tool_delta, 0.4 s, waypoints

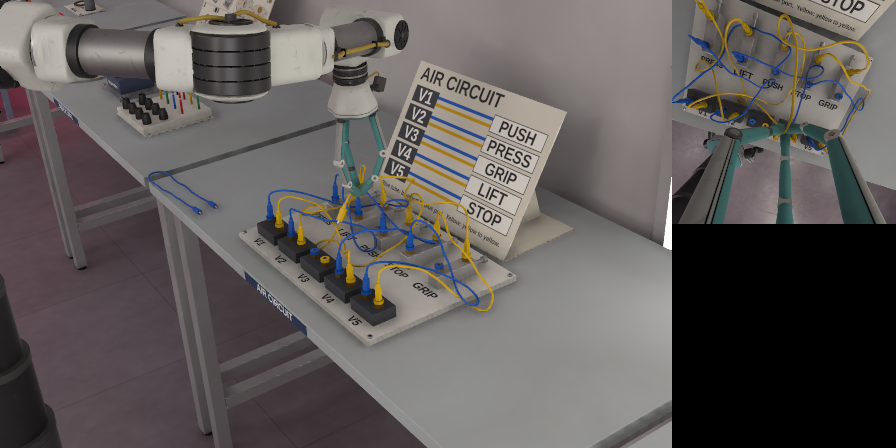R -12 719 1449, 0 100 0, 38 0 -93, 0, tips 0 -3 200, 3 4 200, -4 5 201. Base. Camera 902, -3 48 88, 100 7 0

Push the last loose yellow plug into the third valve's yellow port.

R501501495500500500514t500514494i485489493m518488491 B500500500
